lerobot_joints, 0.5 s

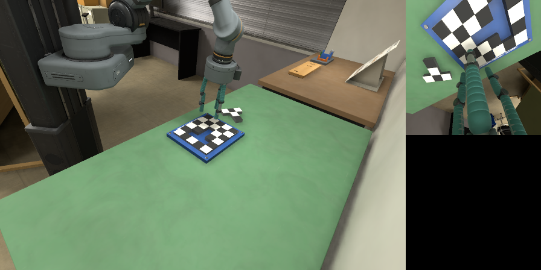R joints -46 67 39 110 -4 41 -7, 487 12 75, -5 9 -99, -51 -86 -5, 62. Torso joints 830. Base. Camera 441 -696 478, 3 80 -60, 99 4 9
{"j1.pos": -46.4, "j2.pos": 67.4, "j3.pos": 38.5, "j4.pos": 110.4, "j5.pos": -4.2, "j6.pos": 41.4, "j7.pos": -6.9, "grip.pos": 48, "t1.pos": 830.0, "forward.pos": 0.0, "left.pos": 0.0, "turn_left.pos": 0.0}

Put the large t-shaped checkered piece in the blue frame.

{"j1.pos": -54.7, "j2.pos": 59.9, "j3.pos": 47.2, "j4.pos": 91.7, "j5.pos": -10.2, "j6.pos": 47.4, "j7.pos": 64.3, "grip.pos": 48, "t1.pos": 830.0, "forward.pos": -0.1, "left.pos": -0.1, "turn_left.pos": 0.0}
